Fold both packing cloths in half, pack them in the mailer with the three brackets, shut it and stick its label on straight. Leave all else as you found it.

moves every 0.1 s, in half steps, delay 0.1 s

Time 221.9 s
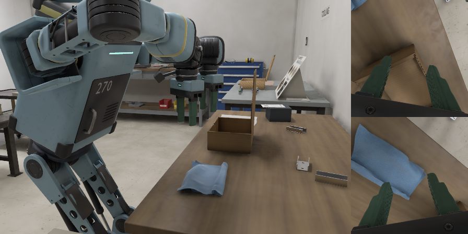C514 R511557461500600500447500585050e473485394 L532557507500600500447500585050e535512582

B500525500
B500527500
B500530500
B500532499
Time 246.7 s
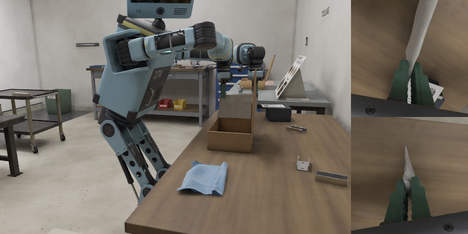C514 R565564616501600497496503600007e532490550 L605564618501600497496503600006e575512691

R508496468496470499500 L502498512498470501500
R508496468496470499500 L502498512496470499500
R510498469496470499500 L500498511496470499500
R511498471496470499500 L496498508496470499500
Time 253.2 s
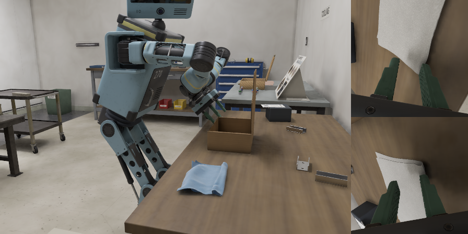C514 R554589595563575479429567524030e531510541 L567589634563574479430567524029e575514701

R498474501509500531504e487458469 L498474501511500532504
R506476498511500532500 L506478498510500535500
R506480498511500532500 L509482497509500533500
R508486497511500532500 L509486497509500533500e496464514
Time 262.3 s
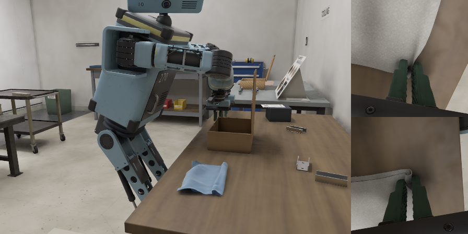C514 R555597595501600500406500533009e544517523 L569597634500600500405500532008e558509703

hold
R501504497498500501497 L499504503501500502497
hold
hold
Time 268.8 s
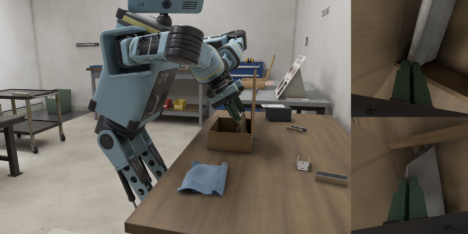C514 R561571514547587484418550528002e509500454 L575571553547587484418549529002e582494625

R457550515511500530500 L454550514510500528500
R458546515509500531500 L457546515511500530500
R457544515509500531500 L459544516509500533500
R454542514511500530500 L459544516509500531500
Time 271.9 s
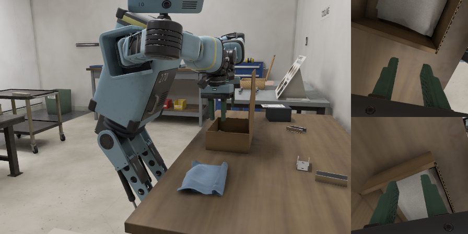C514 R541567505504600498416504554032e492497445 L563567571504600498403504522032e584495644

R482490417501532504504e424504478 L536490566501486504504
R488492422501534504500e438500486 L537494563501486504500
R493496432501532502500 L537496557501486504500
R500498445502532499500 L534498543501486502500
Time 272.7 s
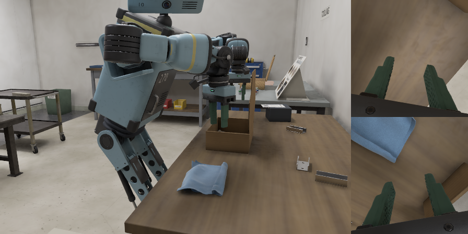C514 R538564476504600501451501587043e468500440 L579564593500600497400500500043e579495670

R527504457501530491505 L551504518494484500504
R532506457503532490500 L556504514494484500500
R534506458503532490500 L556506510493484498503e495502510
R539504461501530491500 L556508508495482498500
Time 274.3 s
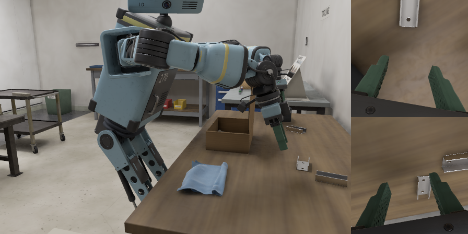C514 R583573447533593485538501593055e491503444 L628573586512597478413500451057e582505663

R590534490495520485500 L542532432494486494500
R571526492494516489500 L533526444494488496500
R547518496495510493505 L520518461497492497500
R523508498499504496497 L510506480
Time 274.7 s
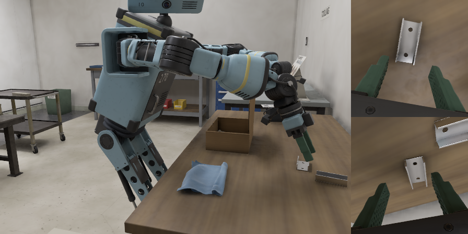C514 R601580444539589476551500586060e506508452 L637580573517596476419499442057e584510648

R506502500
R500500500499500498500
hold
hold
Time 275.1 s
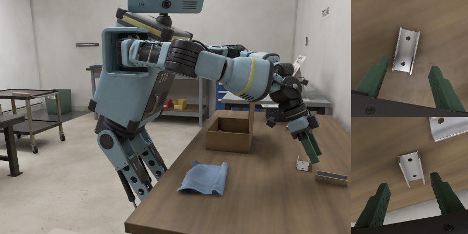C514 R604581444540588475553500585057e509510454 L638580571518595475420500441057e584511645

hold
R507508495 L502510499
R514520493500500500503 L506522498500498500503
R520532491 L509536497
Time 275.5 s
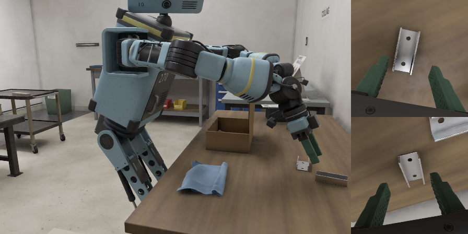C514 R605582444540588475553500585057e509510454 L638581571518595475419500441057e584511645

R523538488500498500494 L511542496497498499495
R523542488 L511546494
R521540488500500500497 L513542493500500500500
R518532490500500500500 L509534495
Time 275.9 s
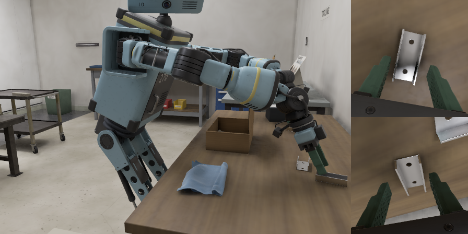C514 R609590441540588475552500585054e514516459 L640590570519595475420500440052e584517642

R514522493 L507522495
R508512497 L503512497
hold
hold
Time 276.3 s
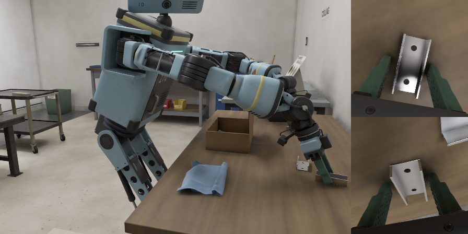C514 R612595440540588476552500585052e518520464 L642595569518595475420499440052e583520638

hold
R499500498500500500492 L501500502500500500492
hold
R500500500500500500492
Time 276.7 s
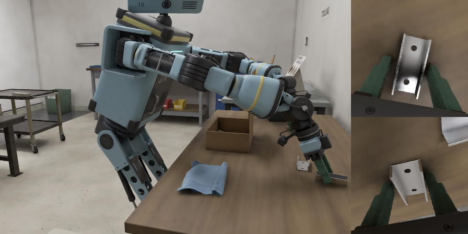C514 R612595439540588476552500585044e518521464 L642595569518595475420500440045e583520638

L499500498500500500492
R500500500500500500492
L500500500500500500492
hold
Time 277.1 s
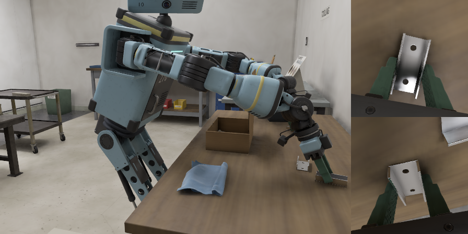C514 R612595440540588476552500585035e518521464 L642595569518595475420500440036e583520638

L500500500500498500492
R500500500500500500492
hold
hold
R497480503 L496478506500502500500
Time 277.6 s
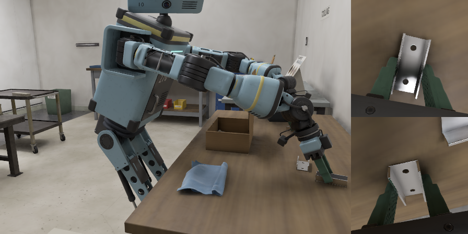C514 R612595439540588476552500585035e518521464 L642595569519595475421500439035e583520638

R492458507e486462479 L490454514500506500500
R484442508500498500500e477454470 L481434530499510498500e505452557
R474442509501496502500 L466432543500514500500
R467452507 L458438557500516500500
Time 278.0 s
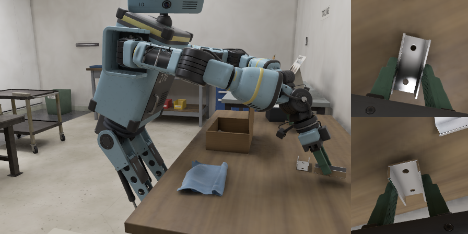C514 R610588441540588476552500586035e515514460 L640587572518595474418500442035e584514645

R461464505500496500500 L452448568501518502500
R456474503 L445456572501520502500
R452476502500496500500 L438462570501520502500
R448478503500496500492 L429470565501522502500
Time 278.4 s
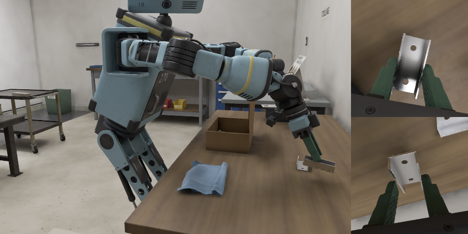C514 R602579442541588476549500587027e506508452 L630575585515595472412501453035e581507665

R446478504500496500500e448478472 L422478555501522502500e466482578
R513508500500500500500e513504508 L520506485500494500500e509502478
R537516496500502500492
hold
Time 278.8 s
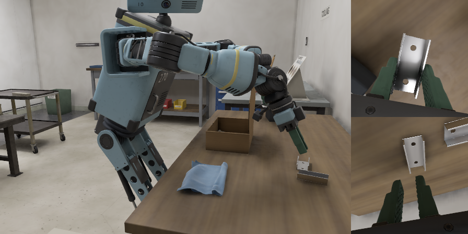C514 R595575442542588477548500588019e499506448 L621571594514595471408501461035e578504675

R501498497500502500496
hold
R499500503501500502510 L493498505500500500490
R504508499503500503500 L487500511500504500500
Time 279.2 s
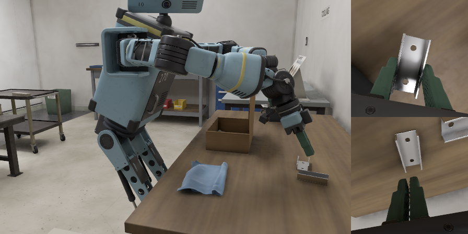C514 R598577442541588476549500587004e502507450 L625572591514595472409501458035e579505672

R504510499505500507523 L472494523500510500500
R503510501506502511500 L450488532500518500500
R502512506507502513513 L435488538500522500500
R502514506507502514500 L429492533501522502500
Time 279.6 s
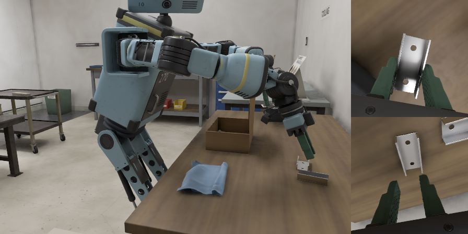C514 R599579442537591479549500587029e504508451 L618571595512595471406501465035e576504678

R500514506507502514504 L426492524501524502500
R499512504508502510500 L424492514501526502500
R499510504505502507503 L422494506500526500500e482492527
R499506504505500507500 L420496496500524500500
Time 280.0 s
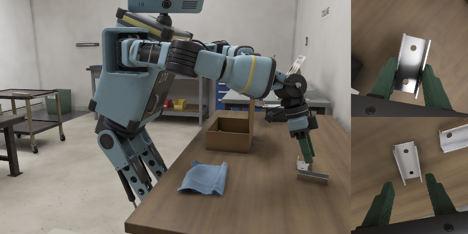C514 R599582443528595484550500586045e509510454 L603569601506595469402501482035e570504688

R499506504505500507504 L422496489501524502500
R499506503505502509500 L427494479501524502500
R499510504505502509500 L432498469501526502500
R501512502505502509500 L441498457500526500500
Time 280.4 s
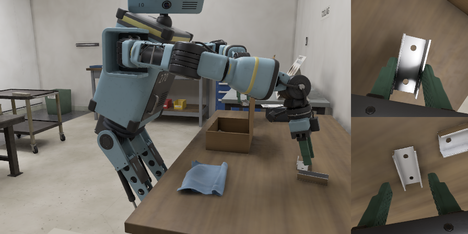C514 R598583444522597487551499586052e512511456 L586568599501595469400501500035e569503691

R500512500503502508500 L452500447500524500500
R500510500502500506500 L463502437500518500500e535494441
R502508499501500504505 L472502431500512500500
R502508499501500504500 L476502430500508500500
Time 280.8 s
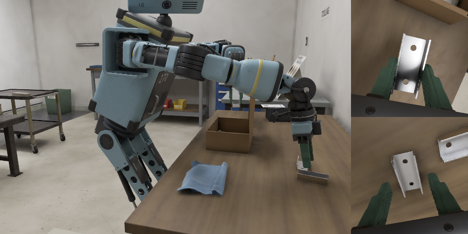C514 R599586445517598490552500585052e515513459 L575568588496595470402501517035e575503681

R502510499 L475504428500508500500
R501508497503500501497 L475502428498508501500
R501508497503500503500 L474504426498508501500e522500423
R503508497 L474508426500508500500
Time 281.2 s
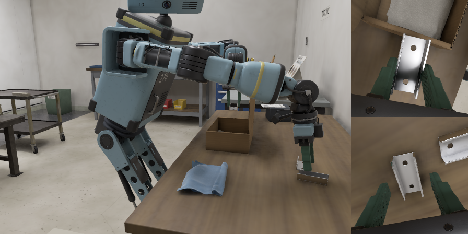C514 R599587444515599491552500585056e517514461 L569569573493595470403501524035e581504665

R504512499501500502500 L475512428500508500500
R503518497501500502500 L478524436500508500500
R506522498501500502500 L483540445
R506524498501500502500 L490554459
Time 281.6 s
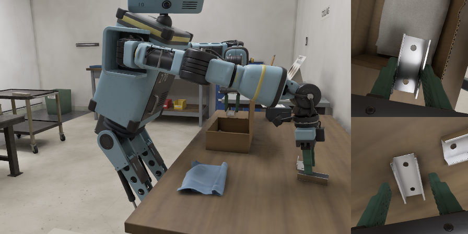C514 R600590444513599493552500585054e520517464 L564572557491595471405500530035e584506648

R503522497 L493560473
R501518497 L495550485e498526482
R500510500 L495534493e499514490
R501504502 L499516498
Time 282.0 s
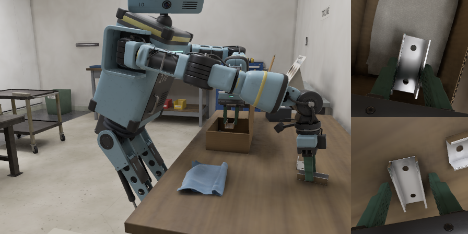C514 R600595443512599493552500585054e522520468 L562584551491595471405500530035e584513640

hold
hold
L499504498500502500500
L501512497
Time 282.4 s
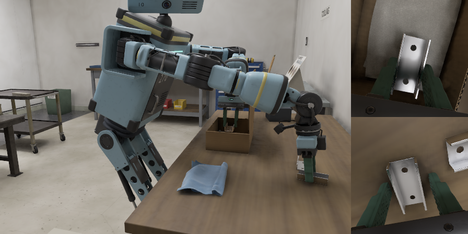C514 R600596443512599493552500585054e522520468 L562586550491595471405501530035e584514639

R501502497 L501520497
R501504497500500500503 L501524497
R501504497 L499526496
R501502497500500500495 L497524499498500501500
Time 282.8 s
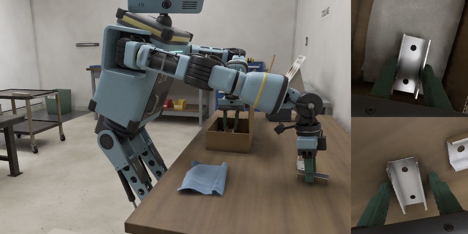C514 R601596443512599493552500586057e523521468 L562590550491595471405501531035e584516638

L497518499
L500512500
L500506500
R500502500
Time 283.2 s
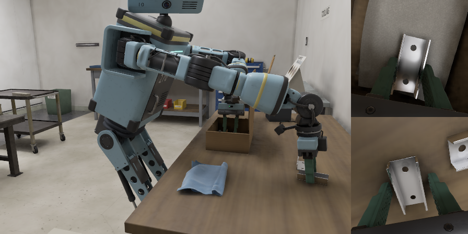C514 R601596443512599493552500586052e523521469 L561594550491595470405501531035e583519638

hold
hold
R500500500500500500460 L500502500500502500514
R500500500500500500460 L500502500500502500513
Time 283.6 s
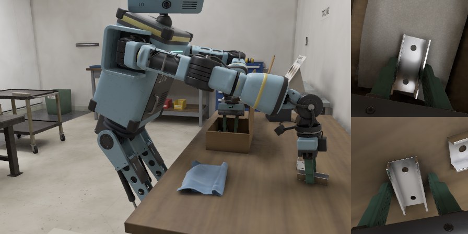C514 R601596443512599493552500586052e523521469 L561594550491595470405501531035e583519638

R500500500500500500460 L500500500
R500498500500500500464
hold
hold
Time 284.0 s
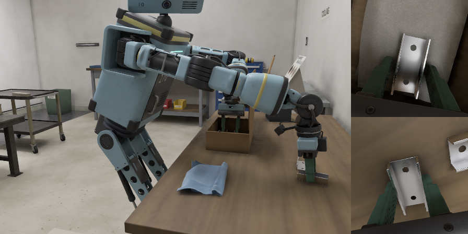C514 R601596443512599493552500586035e523521469 L561594550491595470405501532048e583519638

hold
R496482499 L501484502
R489462498 L502466506501498502500
R478442497e465452453 L502450512
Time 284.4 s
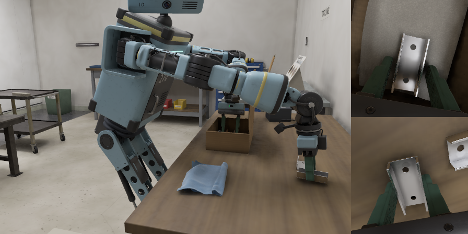C514 R600594443512599493552500586035e522520468 L562592550490595470405500532048e583518638

R465436502500498500500 L502444518
R451436504500494500500 L504446518502500499500e503460520
R439444507503494501500 L503454516
R431454507503494501500 L501462516
